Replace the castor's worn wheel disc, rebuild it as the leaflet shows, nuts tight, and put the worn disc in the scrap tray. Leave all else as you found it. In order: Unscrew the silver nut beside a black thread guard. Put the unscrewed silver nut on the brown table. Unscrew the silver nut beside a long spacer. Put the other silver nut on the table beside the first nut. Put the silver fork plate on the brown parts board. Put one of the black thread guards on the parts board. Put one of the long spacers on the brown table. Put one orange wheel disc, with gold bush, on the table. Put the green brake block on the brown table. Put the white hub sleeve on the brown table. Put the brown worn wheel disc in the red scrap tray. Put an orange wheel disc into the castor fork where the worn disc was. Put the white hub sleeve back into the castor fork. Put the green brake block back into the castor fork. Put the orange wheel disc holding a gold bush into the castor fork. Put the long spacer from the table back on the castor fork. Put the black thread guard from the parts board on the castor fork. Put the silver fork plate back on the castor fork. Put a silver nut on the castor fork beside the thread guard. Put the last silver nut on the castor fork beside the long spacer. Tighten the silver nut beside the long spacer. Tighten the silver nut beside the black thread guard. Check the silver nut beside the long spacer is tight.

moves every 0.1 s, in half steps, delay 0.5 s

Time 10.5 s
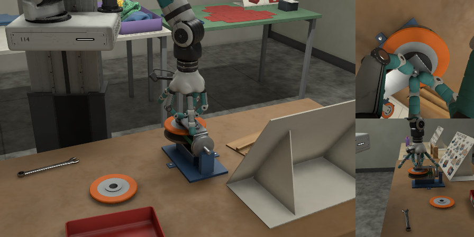C526 R508638529500600500591500541010t500483633i612464629m510509634r494507635l387463629e453496561

Ri494502505l506502505
Ri494502504l506502504
Ri494502504
Ri494502504
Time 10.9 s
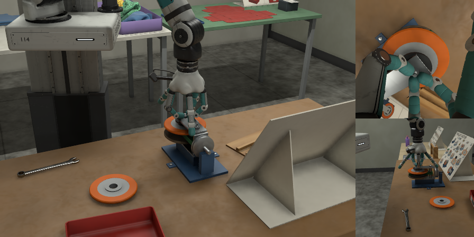C526 R508639529500600500591500541007t500485632i608465633m508509633r494506633l393465634e453496561

Ri493502504l504501502
Rl505502503
hold
hold
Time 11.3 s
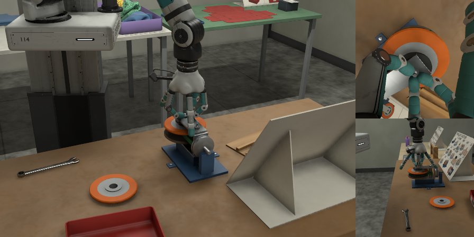C526 R508639529500600500591500541008t500485632i601467639m508509633r494506633l400467640e453496561

Rt500502498l503501502
Rt500503498m496497497r504498497
Rm495496497
Rt500504497i498501501m495496496r505497496
